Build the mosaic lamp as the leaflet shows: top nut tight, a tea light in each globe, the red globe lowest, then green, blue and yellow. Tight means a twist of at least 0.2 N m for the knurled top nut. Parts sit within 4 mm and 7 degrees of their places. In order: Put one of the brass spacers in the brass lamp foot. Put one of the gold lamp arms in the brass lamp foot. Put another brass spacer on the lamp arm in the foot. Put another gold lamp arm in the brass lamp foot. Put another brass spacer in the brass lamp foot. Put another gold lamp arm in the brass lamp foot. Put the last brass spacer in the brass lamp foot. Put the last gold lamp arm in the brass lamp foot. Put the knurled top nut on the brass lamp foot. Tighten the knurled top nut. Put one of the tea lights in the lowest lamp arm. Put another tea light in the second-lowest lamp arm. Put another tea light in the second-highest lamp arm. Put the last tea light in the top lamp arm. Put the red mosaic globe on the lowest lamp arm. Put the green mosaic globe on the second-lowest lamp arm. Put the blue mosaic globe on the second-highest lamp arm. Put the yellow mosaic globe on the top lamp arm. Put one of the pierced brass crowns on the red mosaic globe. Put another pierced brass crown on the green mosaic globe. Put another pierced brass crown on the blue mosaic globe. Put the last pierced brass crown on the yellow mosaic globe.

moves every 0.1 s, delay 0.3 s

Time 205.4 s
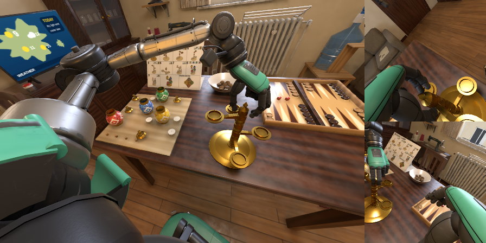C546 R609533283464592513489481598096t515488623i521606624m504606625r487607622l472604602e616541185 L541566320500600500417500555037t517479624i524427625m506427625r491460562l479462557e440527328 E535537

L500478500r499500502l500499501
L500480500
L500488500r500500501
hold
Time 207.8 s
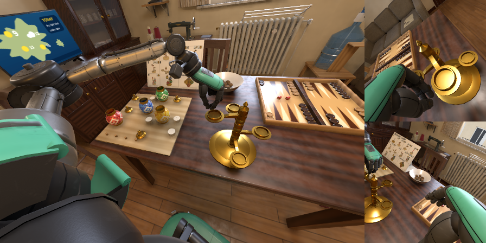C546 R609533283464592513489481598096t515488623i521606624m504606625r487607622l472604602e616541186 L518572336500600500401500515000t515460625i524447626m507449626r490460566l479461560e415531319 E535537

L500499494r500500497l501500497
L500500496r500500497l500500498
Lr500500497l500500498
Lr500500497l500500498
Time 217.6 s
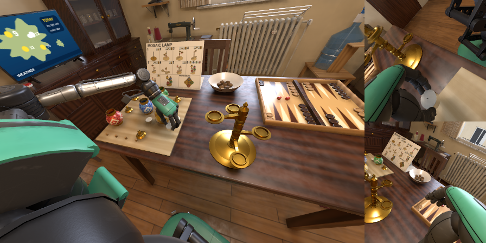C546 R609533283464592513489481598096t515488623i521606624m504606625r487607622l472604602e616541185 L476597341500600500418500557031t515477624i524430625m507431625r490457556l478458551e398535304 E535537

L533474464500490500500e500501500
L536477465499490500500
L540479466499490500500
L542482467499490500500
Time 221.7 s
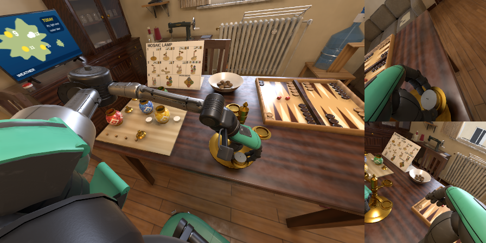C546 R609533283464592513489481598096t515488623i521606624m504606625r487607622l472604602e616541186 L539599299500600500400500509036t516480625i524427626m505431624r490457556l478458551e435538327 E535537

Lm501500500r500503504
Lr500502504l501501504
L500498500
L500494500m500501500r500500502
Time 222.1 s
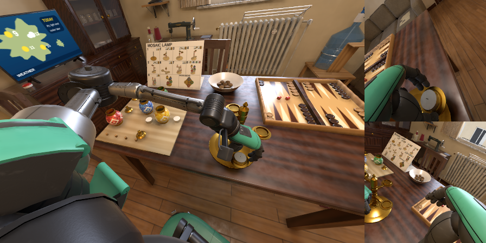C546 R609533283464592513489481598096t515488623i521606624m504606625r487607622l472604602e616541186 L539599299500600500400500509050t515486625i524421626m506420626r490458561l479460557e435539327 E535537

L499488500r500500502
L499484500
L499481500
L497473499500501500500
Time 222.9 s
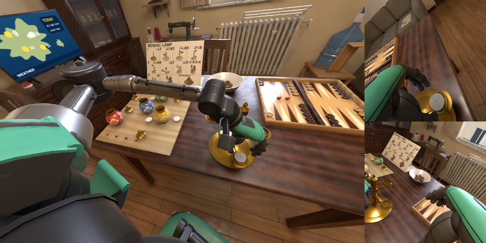C546 R609533283464592513489481598096t515488623i521606624m504606625r487607622l472604602e616541185 L538588299500600500400500510049t515486625i524421626m507421625r490460566l479461559e434535327 E535537

L465466517499513501500
L461474524499516501500
L460482529499517501500
L460489533500518501500
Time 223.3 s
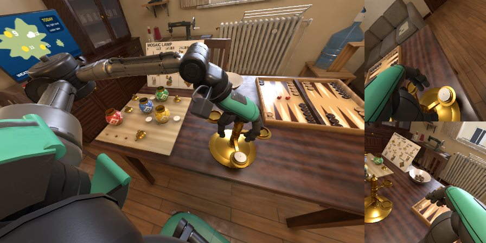C546 R609533283464592513489481598096t515488623i521606624m504606625r487607622l472604602e616541186 L528570302501600501402501520049t515486625i524421626m507421625r490460566l479461559e424529323 E535537

L460494536500518501500
L461499538499518501500
L463503539499519501500
L466507541500519501500e499498500
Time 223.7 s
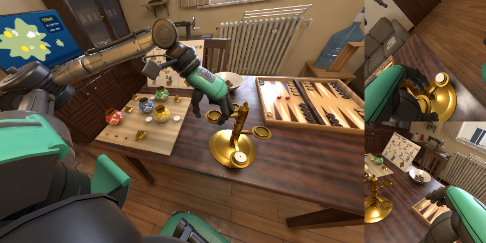C546 R609533283464592513489481598096t515488623i521606624m504606625r487607622l472604602e616541186 L511563315500600501410500544049t515486625i524421626m507421625r490460566l479461559e411530316 E535537

L468511542500518501500e503499502
L470515542500517501500
L472521542500517501500
L475526541501517501500
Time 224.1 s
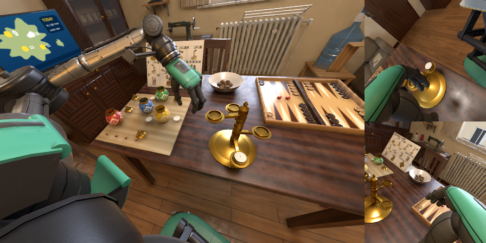C546 R609533283464592513489481598096t515488623i521606624m504606625r487607622l472604602e616541186 L496564332501600500425501566049t515486625i524421626m507421625r490460566l479461559e407531314 E535537

L479530540501516501500
L484535537500513501500
L488541534500511501500
L493546528501509501500e523508512
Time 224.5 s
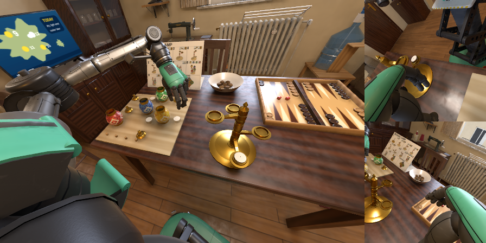C546 R609533283464592513489481598096t515488623i521606624m504606625r487607622l472604602e616541185 L485573349501600500443501582049t515486625i524421626m507421625r490460566l479461559e412533317 E535537

L496547521501506502500
L499542513501503501500
L501535507501502501500
L501525503
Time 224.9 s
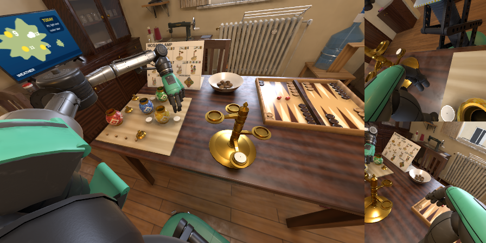C546 R609533283464592513489481598096t515488623i521606624m504606625r487607622l472604602e616541185 L481590362501600499456501590049t515486625i524421626m507421625r490460566l479461559e421537322 E535537

L500516501501500500500
L500508500
hold
hold
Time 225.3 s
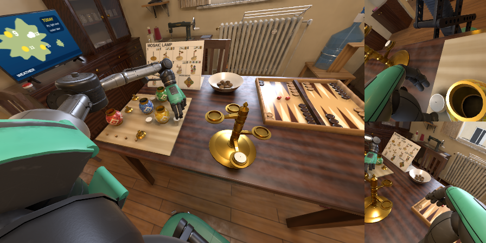C546 R609533283464592513489481598096t515488623i521606624m504606625r487607622l472604602e616541185 L481604365500600500458500591049t515486625i524421626m507421625r490460566l479461559e427541324 E535537

hold
L500507499
L500514499
L500516500
L500513500
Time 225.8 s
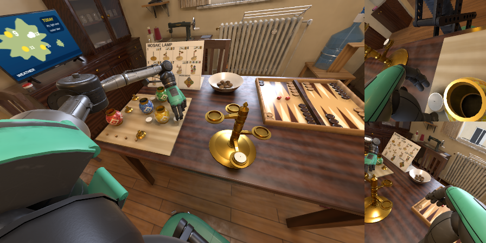C546 R609533283464592513489481598096t515488623i521606624m504606625r487607622l472604602e616541186 L482605365500600500458500591049t515486625i524421626m507421625r490460566l479461559e427542324 E535537

L500508500
hold
hold
hold
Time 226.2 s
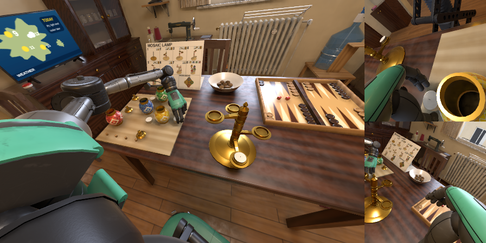C546 R609533283464592513489481598096t515488623i521606624m504606625r487607622l472604602e616541185 L482611365500600500458500591049t515486625i524421626m507421625r490460566l479461559e428544325 E535537

Lt500495500i500505500m500505500
hold
Lt500494500i500505500m500505500
Lt500494500i500506500m500505500
L499500499t500494500i500506500m500505500
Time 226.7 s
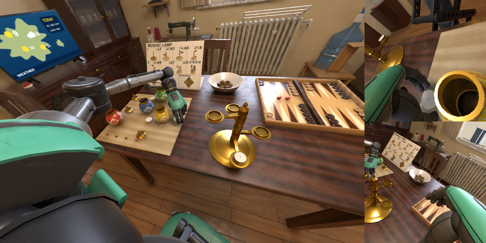C546 R609533283464592513489481598096t515488623i521606624m504606625r487607622l472604602e616541186 L482612365500600500458500591044t515483625i524424626m507424625r490460566l479461559e428544325 E535537

Lt500494500i500506500m500505500
Lt500499500i500501500m500505500
L500500500t500495498i500503499m500501499
Lt501490498i499505499m500502499r500499499l500500499
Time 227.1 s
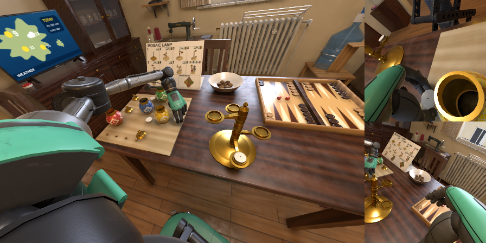C546 R609533283464592513489481598096t515488623i521606624m504606625r487607622l472604602e616541186 L482612365500600500458500591033t515478625i524430626m507430626r490460566l479461559e428544325 E535537

Lt501489498r500500497l500500497
L500499500m500503499
L500498500m500504499r500500497l501500497
L500496500r500500497
L500492500i499506498r500500497l501499498
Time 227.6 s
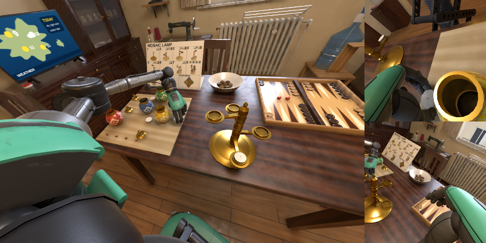C546 R609533283464592513489481598096t515488623i521606624m504606625r487607622l472604602e616541185 L481612365500600500458500591031t515477625i524430626m507431625r490460564l479461558e428544324 E535537

L500488500r500500497l500499498
L500485500r500499498l500500498
L500485500r500499498l500499498
L500486500e499492501
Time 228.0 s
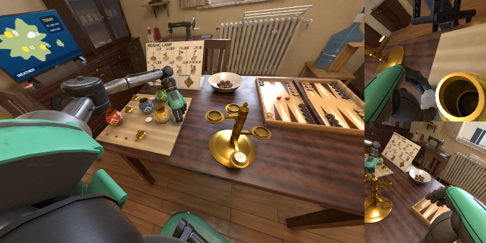C546 R609533283464592513489481598096t515488623i521606624m504606625r487607622l472604602e616541185 L482610365500600500458500591031t515477625i524430626m507431626r490460560l479461555e428544324 E535537

L500490500
Lt501490498r499499499l500499499
Lm499504498
Lt501489498r500499499l500499499
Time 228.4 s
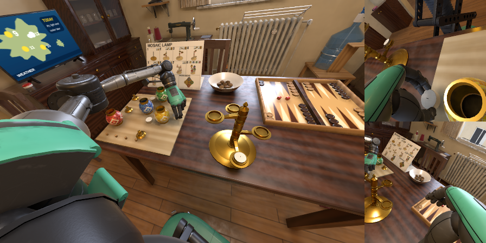C546 R609533283464592513489481598096t515488623i521606624m504606625r487607622l472604602e616541186 L482604365500600500458500591031t515477625i524430625m507431625r491459558l479459552e427541324 E535537

Lr500499499
L501494500m500504499
L502484501i499506499r500499499
L509474502500499500500
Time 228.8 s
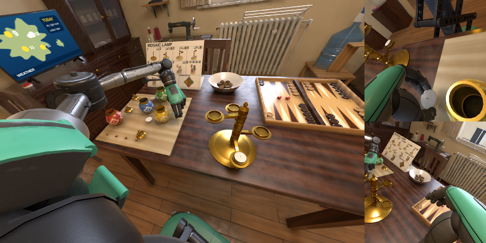C546 R609533283464592513489481598096t515488623i521606624m504606625r487607622l472604602e616541186 L482603365500600500458500591031t515477625i524430625m506432625r490458557l478458552e426540324 E535537

L520466503500497500500
L532464499500495500500
L542466494500492500500
L547471489500491500500e516490505
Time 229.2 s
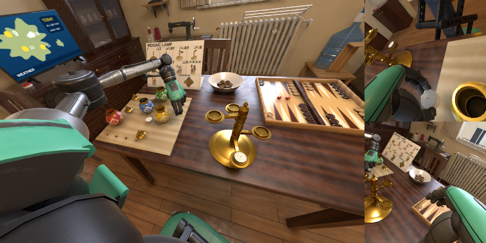C546 R609533283464592513489481598096t515488623i521606624m504606625r487607622l472604602e616541185 L483597365500600500457500590031t515476625i524430625m506431625r490457556l478458551e427539325 E535537

L548474486500491500500e516490504
L548477482500490500500e516492504
L548479480500489500500e517493504
L549481477500490499500e516493503
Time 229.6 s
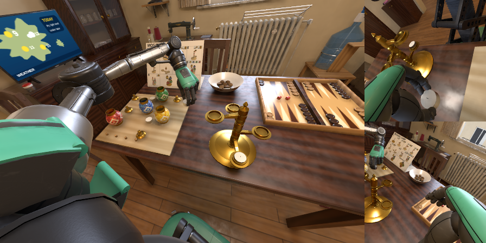C546 R609533283464592513489481598096t515488623i521606624m504606625r487607622l472604602e616541186 L499583363500600500448500586031t515476625i524430625m506431625r490457556l478458551e434535327 E535537

L549484475500490499500
L548487473500489499500
L547488471500489499500
L545490469500489499500e517493501
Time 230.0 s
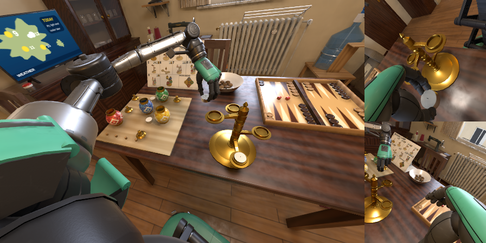C546 R609533283464592513489481598096t515488623i521606624m504606625r487607622l472604602e616541186 L520574355499600500436500577031t515476625i524430625m506431625r490457556l478458551e441532329 E535537

L545493466500489500500e518491500
L544497464501489500500e520493500
L542502462501489499500e518494499
L535509462500490499500
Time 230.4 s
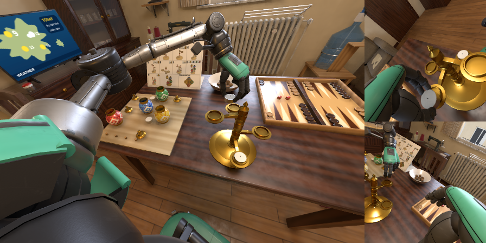C546 R609533283464592513489481598096t515488623i521606624m504606625r487607622l472604602e616541186 L540569343499600500425500566031t515476625i524430625m506431625r490457556l478458551e449530329 E535537

L527519463500492499500
L516527471500494499500
L507527483
L501523493
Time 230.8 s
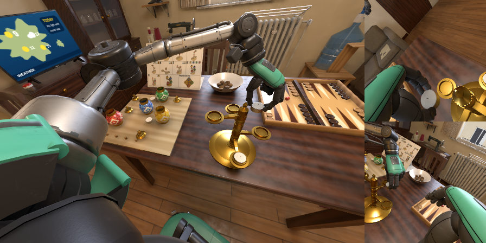C546 R609533283464592513489481598096t515488623i521606624m504606625r487607622l472604602e616541186 L558570327499600500416499554031t515476625i524430625m506431625r490457556l478458551e457527329 E535537

L499517498
L499512500
L499509500
L499506500
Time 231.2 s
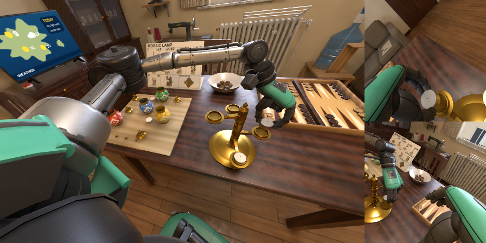C546 R609533283464592513489481598096t515488623i521606624m504606625r487607622l472604602e616541185 L562580319500600500413500549031t515476625i524430625m506431625r490457556l478458551e460531329 E535537

Le500497500
L500500500
hold
hold
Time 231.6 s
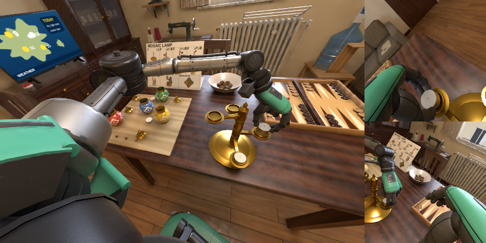C546 R609533283464592513489481598096t515488623i521606624m504606625r487607622l472604602e616541185 L562585319500600500413500549031t515476625i524430625m506431625r490457556l478458551e459532329 E535537

L500502499t500489498i499507499
L500504499
L500506500
L500506500
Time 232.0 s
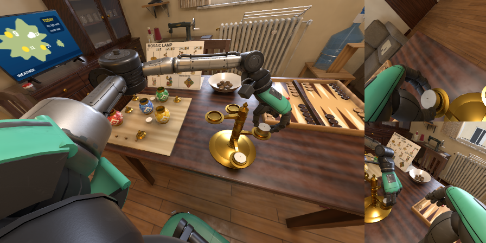C546 R609533283464592513489481598096t515488623i521606624m504606625r487607622l472604602e616541186 L562585319500600500413500549031t515476625i524430625m506431625r490457556l478458551e459532329 E535537

L500506500
L500505500
L500503501
hold
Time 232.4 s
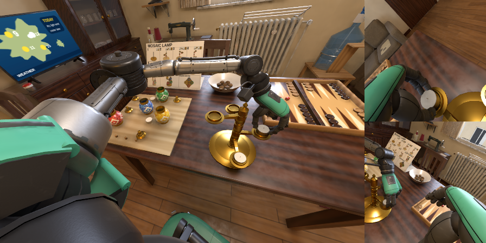C546 R609533283464592513489481598096t515488623i521606624m504606625r487607622l472604602e616541185 L562587318500600500413500549030t514476625i524431626m506431625r490457556l478458551e459533329 E535537

L500501500
hold
Lt501491498i500505499m500503499
Lt500497500i500502500m500501500
Lt500501500i500499500m500499500
Lt500501500i499498500m500498500
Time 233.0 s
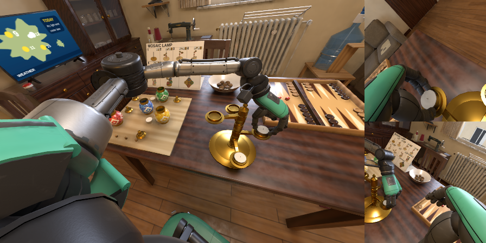C546 R609533283464592513489481598096t515488623i521606624m504606625r487607622l472604602e616541186 L562588319500600500413500549030t514477625i524431626m506432625r490457556l478458551e460534330 E535537

Lt500501500i500498500m500497500
Lt500502500i500497500m500497501
Lt500505500i500495500m500494501r500501501l500501501
Lt501509499i500493499m500492500r500503503l500500503
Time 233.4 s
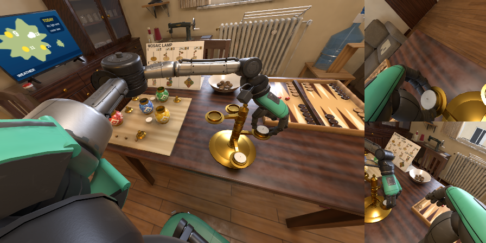C546 R609533283464592513489481598096t515488623i521606624m504606625r487607622l472604602e616541186 L562589319500600500413500549034t514479625i523429626m506431624r490457556l478458551e460534330 E535537

Lt501506500m500494500r500502506l500502505
Lt501502500i500497500r500501504l500501503
L500498500r500500503l501502504
L500494500r500500502
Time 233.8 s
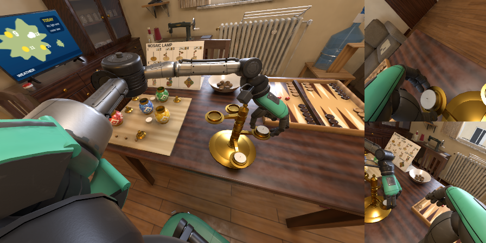C546 R609533283464592513489481598096t515488623i521606624m504606625r487607622l472604602e616541185 L562589319500600500413500549048t514485625i524423625m506423625r490460558l478459553e460534329 E535537

L500488499r500500502l501501503
L500484499r500500502l500500502
L499482500r500500502
L498478500r500500502
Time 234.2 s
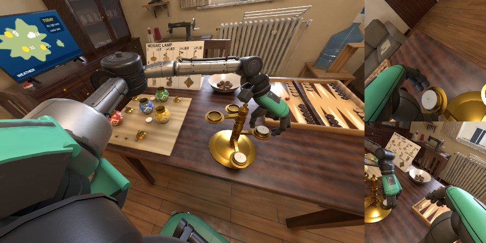C546 R609533283464592513489481598096t515488623i521606624m504606625r487607622l472604602e616541185 L562587319500600500413500549050t515486625i524421626m506421625r490460563l479461558e460534329 E535537

L498472499e498487500
L496462499500499500500e496481499
L492454500500498501500e492479498
L486448502500496500500e488480498
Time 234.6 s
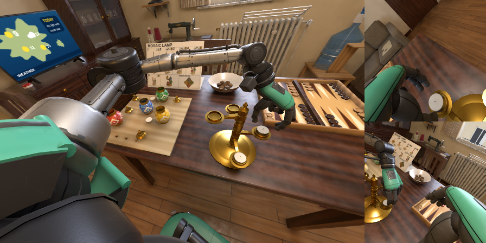C546 R609533283464592513489481598096t515488623i521606624m504606625r487607622l472604602e616541185 L562579318500600500413500549050t515486625i524421626m506421625r490460565l479461559e459531329 E535537

L480450504500495500500e483480497
L474453509500493500500
L469457513500491501500
L463467517499489501500
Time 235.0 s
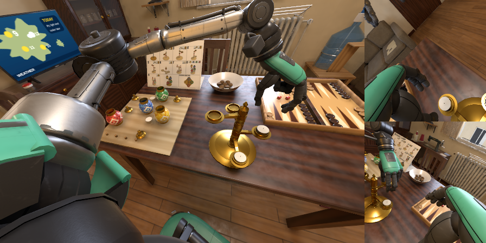C546 R609533283464592513489481598096t515488623i521606624m504606625r487607622l472604602e616540186 L557559319500600500411500545050t515486625i524421626m506421625r490460566l479461559e455522329 E535537

L460472522500487500500
L457479525500486500500
L455484527500486501500e462498489
L455488528500485501500
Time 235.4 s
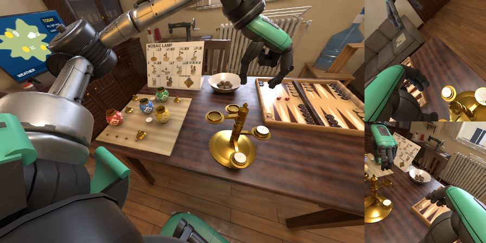C546 R609534283464592513489481598096t515488623i521606624m504606625r487607622l472604602e616541186 L544543325500600500405500532050t515486625i524421626m506421625r490460566l479461559e444517327 E535537

L455492529500485501500
L455496531500485500500
L455498532500485500500
L456502532500484501500
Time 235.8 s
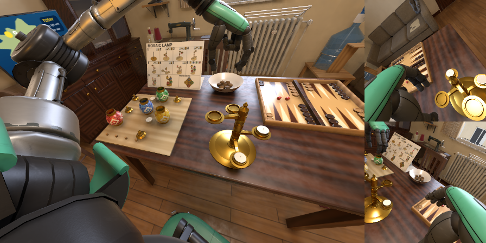C546 R609533283464592513489481598096t515488623i521606624m504606625r487607622l472604602e616541186 L525537337500600500401500511050t515486625i524421626m506421625r490460566l479461559e427517323 E535537

L457505532500484501500
L458507532500485501500
L459508533500485500500
L459510534500485500500
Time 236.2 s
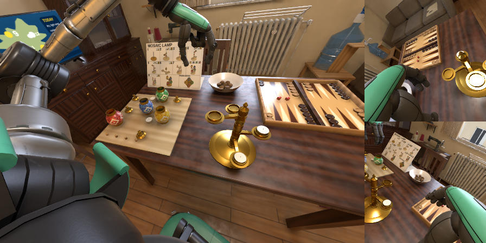C546 R609533283464592513489481598096t515488623i521606624m504606625r487607622l472604602e616541185 L506537350500600500401500487050t515486625i524421626m506421625r490460566l479461559e414522317 E535537

L459512534500485501500
L459514534500485501500
L460516533501485501500
L461517534501485500500
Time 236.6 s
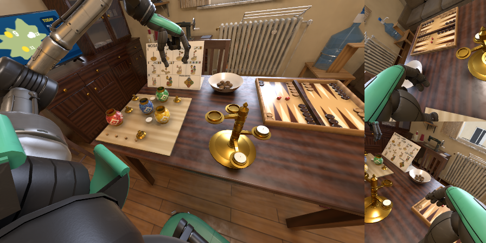C546 R609533283464592513489481598096t515488623i521606624m504606625r487607622l472604602e616541185 L488540365501600499406500466050t515486625i524421626m506421625r490460566l479461559e406526312 E535537

L461519535501486500500
L463521535500486500500
L465523534500486501500
L467526534501486501500
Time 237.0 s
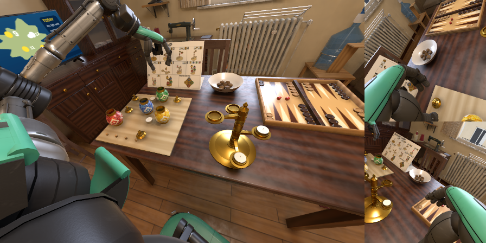C546 R609533283464592513489481598096t515488623i521606624m504606625r487607622l472604602e616541186 L472547379500600500416500446050t515486625i524421626m506421625r490460566l479461559e401530308 E535537

L468528534501487500500
L470530534501487500500
L472531533501488500500
Re501500500 L475535531501489500500e508499508
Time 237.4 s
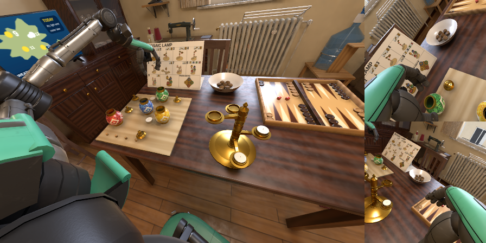C546 R609533283464592513489481598096t515488623i521606624m504606625r487607622l472604602e616541185 L457558394500600499428500430050t515486625i524421626m506421625r490460566l479461559e401531307 E535537

L478538529501489501500
L481541527501490501500
L486547523500492500500
L491549518501495500500
